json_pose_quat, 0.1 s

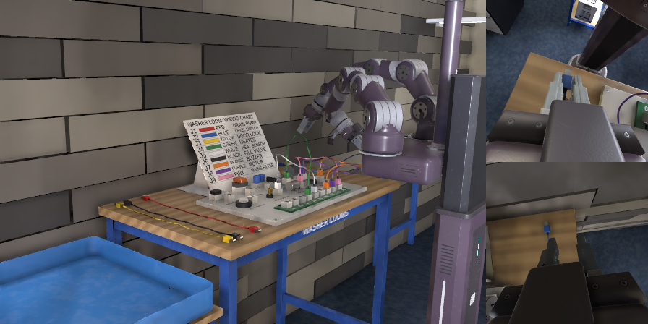R 681 -302 155, 57 2 -82, 4 -100 1, 32. L 299 -200 115, -72 -12 -68, -17 99 0, 17. Base. Camera -636 1673 479, 63 -75 -20, -76 -65 1
{"right": {"position": [0.681, -0.302, 0.155], "rotation": [0.002, -0.955, -0.020, -0.297], "gripper": 0.032}, "left": {"position": [0.299, -0.200, 0.115], "rotation": [0.398, 0.077, -0.914, 0.034], "gripper": 0.017}, "base": [0.000, 0.000, 0.000]}

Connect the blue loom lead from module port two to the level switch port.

{"right": {"position": [0.697, -0.288, 0.126], "rotation": [-0.005, -0.949, -0.003, -0.314]}, "left": {"position": [0.311, -0.168, 0.140], "rotation": [0.380, 0.094, -0.920, 0.038], "gripper": 0.000}}
